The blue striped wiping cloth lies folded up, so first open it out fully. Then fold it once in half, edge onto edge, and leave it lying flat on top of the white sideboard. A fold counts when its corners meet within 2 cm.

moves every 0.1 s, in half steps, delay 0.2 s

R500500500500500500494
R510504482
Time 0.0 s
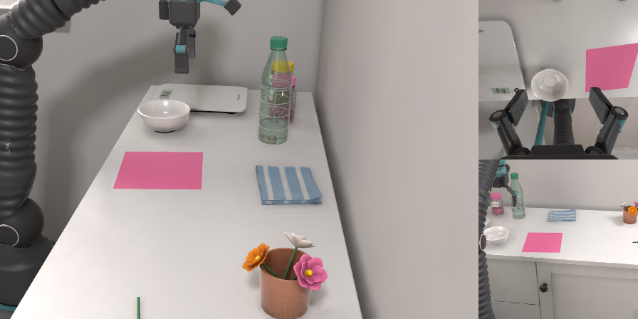C525 R476575514500600500495500400096e393566515

R527512458498498499486
R543520430499498497500
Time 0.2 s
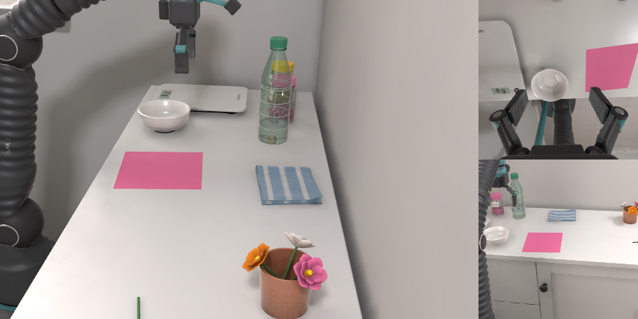C525 R476575514500600500495500400096e393566515

R553524413499496497480
R560528403498496496500
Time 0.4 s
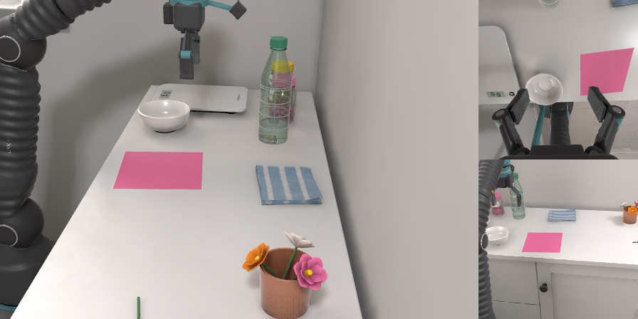C525 R480577508500600500496500400087e395567515

R562530400498496496490
R561528398498496496500
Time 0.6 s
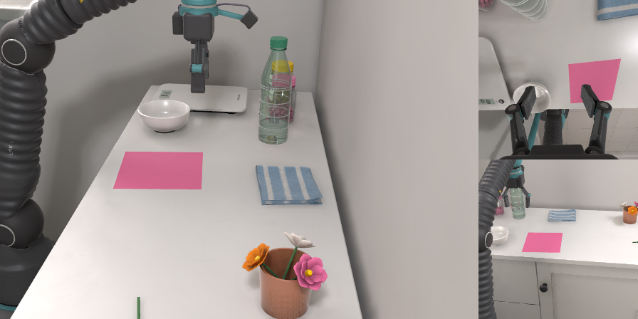C525 R486580498501600500498500400073e400567512

R563528398495496497490
R562528400495496497500
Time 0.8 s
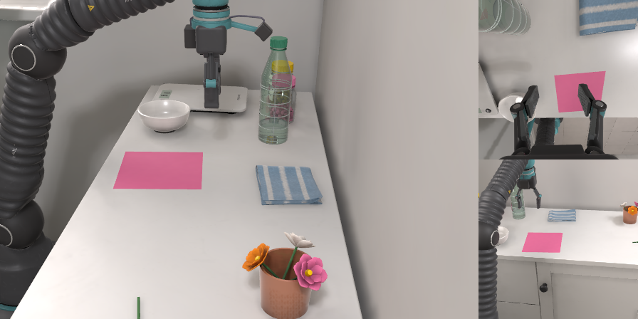C525 R492583487503600500499500400065e406569509

R562530400498496496492
R557526408498496496500
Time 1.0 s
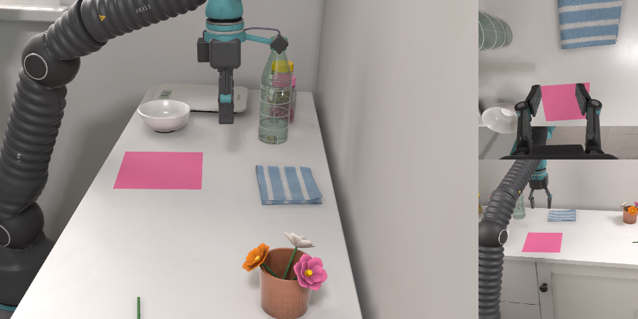C525 R499586476504600498501498400056e413572505

R548522424
R531514451497498498500
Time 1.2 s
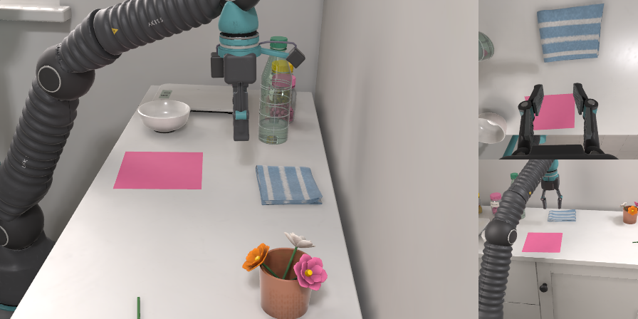C525 R505589465505600498502498400050e421576499

hold
hold
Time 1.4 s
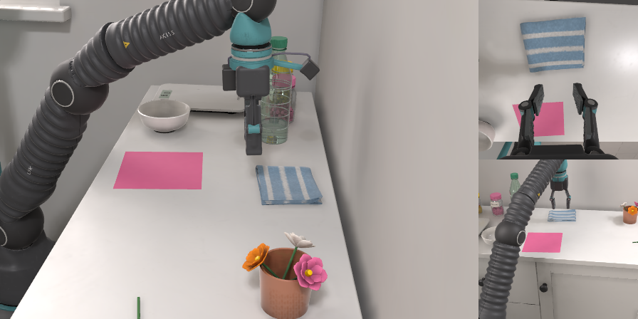C525 R509591458506600498503498400050e429581494

R500500500
hold
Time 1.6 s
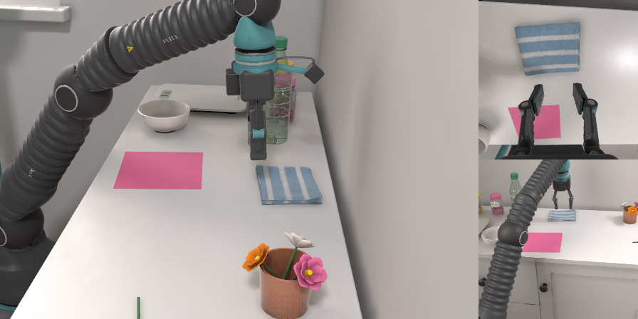C525 R510591457506600497503497400050e431582492

R516514499502500501500
R537538499503496507500
R547556499503494509500
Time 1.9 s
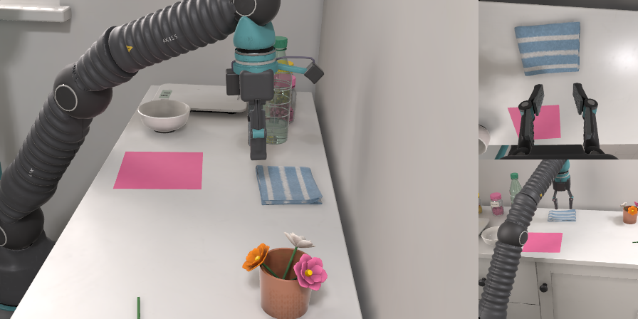C525 R510591457506600497503497400050e430582492

R540558498504496508500
R526550498504498505500
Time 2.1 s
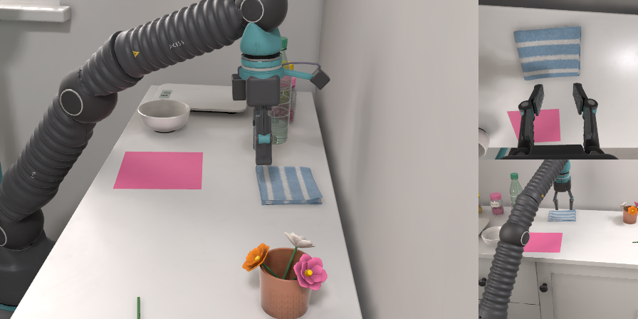C525 R514595457504600498505498400050e435585491

R513538499
R502520501
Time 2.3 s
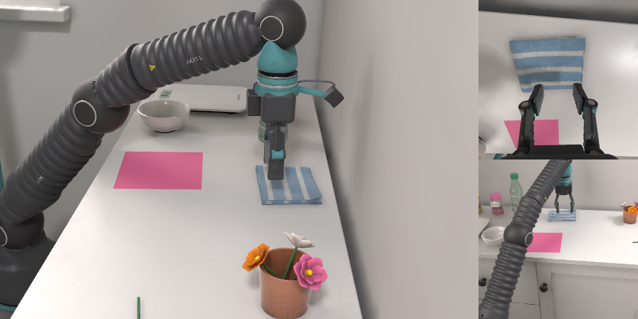C525 R518601456501600500506499400050e439589490

hold
R500502500
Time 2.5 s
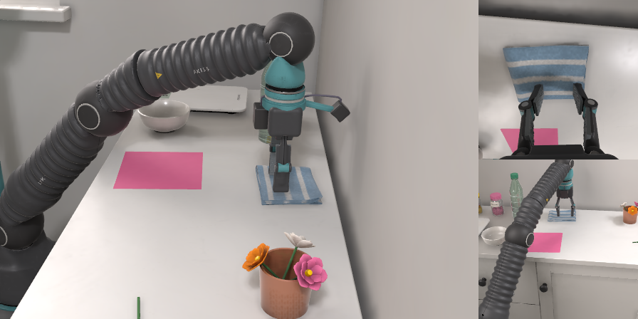C525 R520606456500600500507501400050e440589490

hold
hold
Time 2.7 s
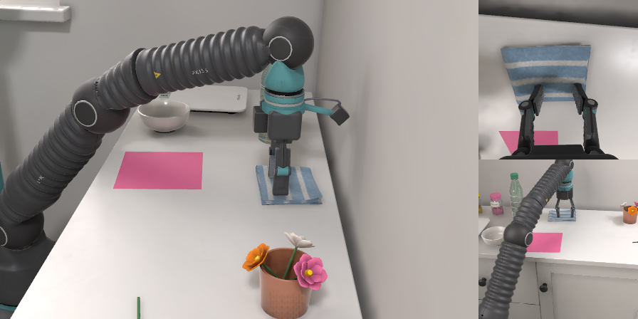C525 R520607456500600500507500400050e439588490

R500502500
R500506500
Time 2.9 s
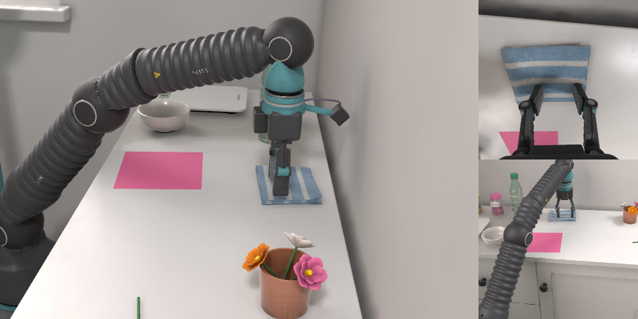C525 R520607456500600500507500400050e439588490

hold
R499502502
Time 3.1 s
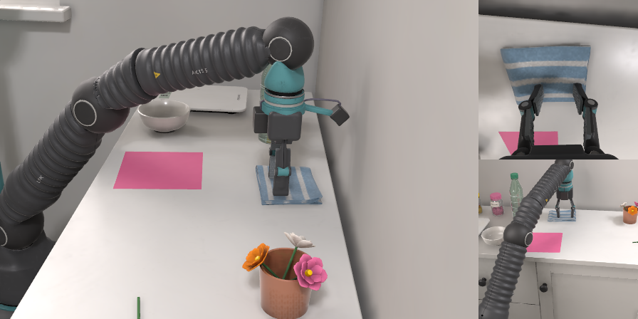C525 R520607456500600500507500400050e439588490

hold
hold
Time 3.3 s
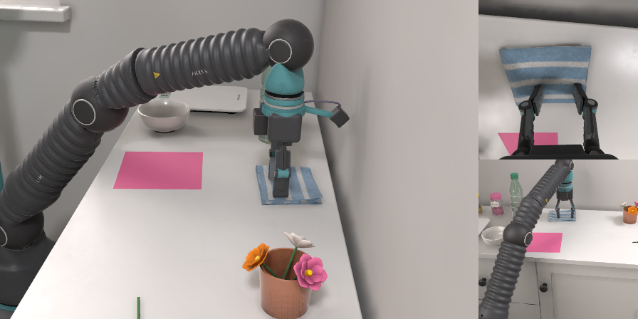C525 R520608456500600500507500400050e438588490

hold
R500504500
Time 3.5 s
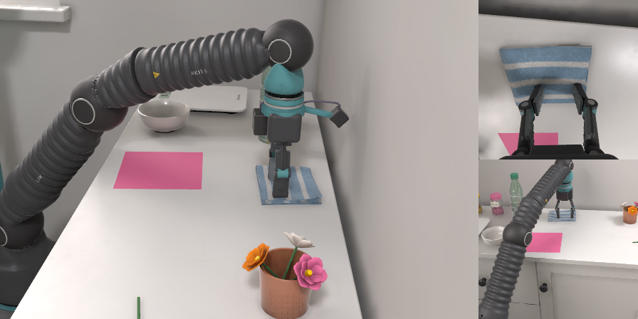C525 R520608456500600500507500400050e438588491

R500508500
hold
hold
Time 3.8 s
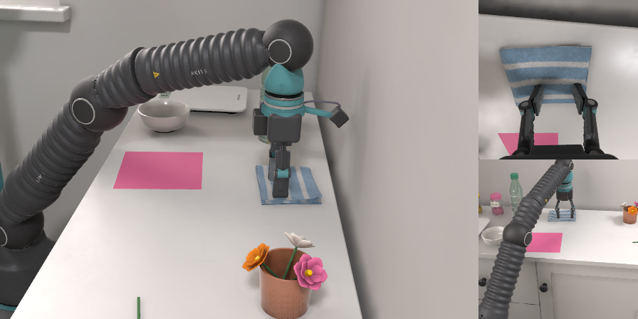C525 R520608456500600500507500400050e438587491

R492504487500496500500
R483504471500492500500
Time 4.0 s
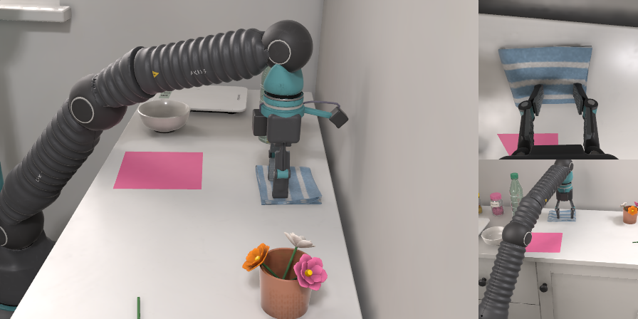C525 R520608456500600500507500400050e438587491

R473504455502486501500
R468504441502478501500
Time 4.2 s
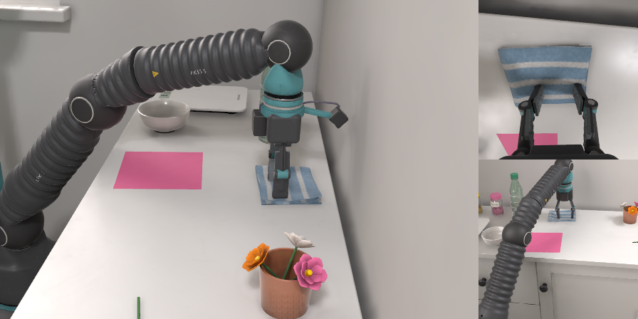C525 R519608456500600500508500400050e437587491

R468504434500470500500
R471504433500462500500
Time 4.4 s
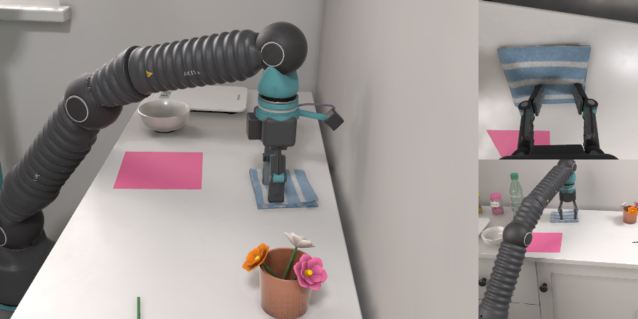C525 R517608451500600500513500401050e435586489

R476504432499450502500
R480504430499442502500
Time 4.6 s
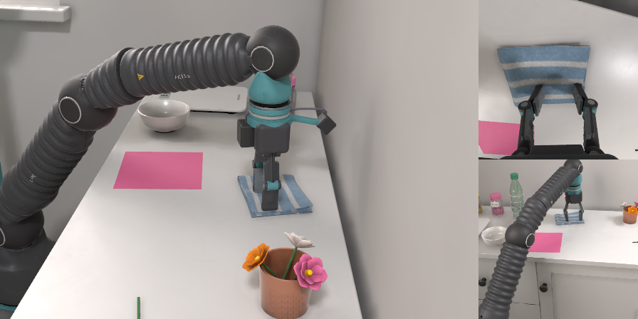C525 R513608445501600500523500403050e434586486

R483504433500436500500
R484504435500434500500
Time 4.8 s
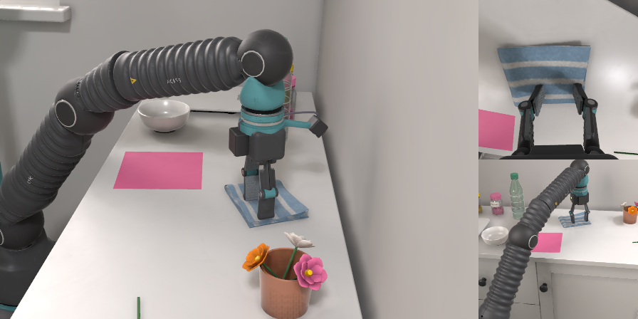C525 R510608438500600500540500408050e434587483

R485504441499434502500
R485504444499436502500
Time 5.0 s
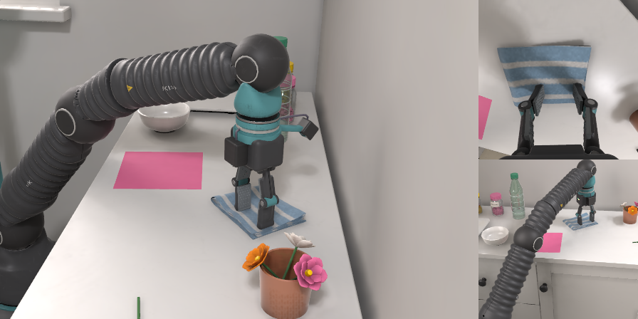C525 R509608431501600500560500420050e435590479

R483504447496438502500
R481502450493440503500
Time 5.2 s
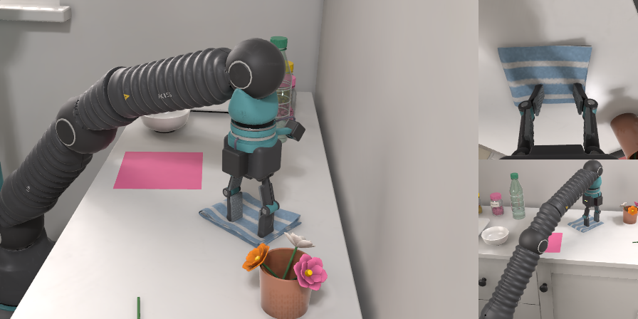C525 R507608424500600500578500437050e436593475

R482502456491440503500
R481502460491442503500
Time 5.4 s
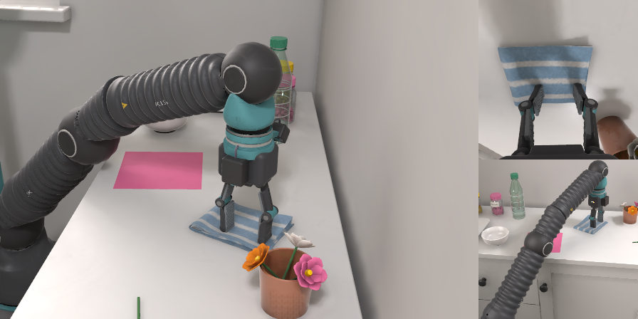C525 R505608419500600499590499456050e437596471

R483502469493452503500
R487500476496464502500
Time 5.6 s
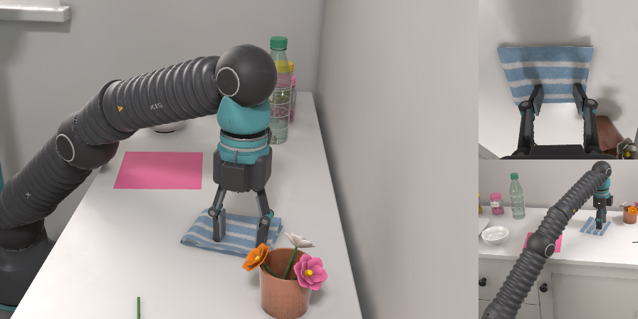C525 R503608414500600496597499477050e437596469

R494488488494480501500
R499474497490492500490
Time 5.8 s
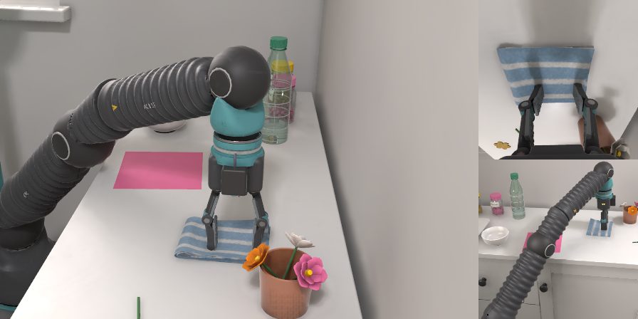C525 R501608411500600493600499496050e435596469

R514468507483498500500
R531472512478500500480
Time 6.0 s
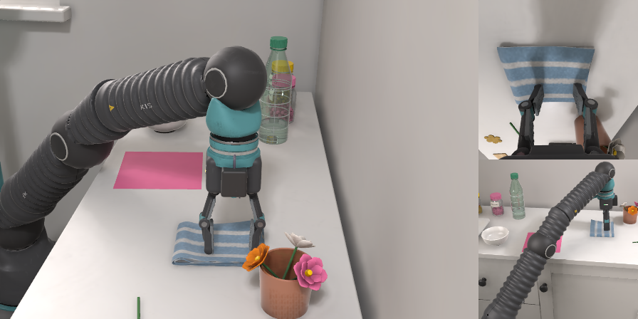C525 R501607410500600492600500504050e435596468

R540480516477500498500
R502502501500500500500
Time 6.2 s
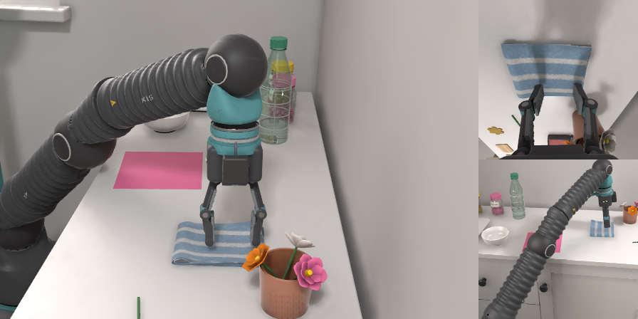C525 R502604410501599486600500505047e437596469

hold
R500498500
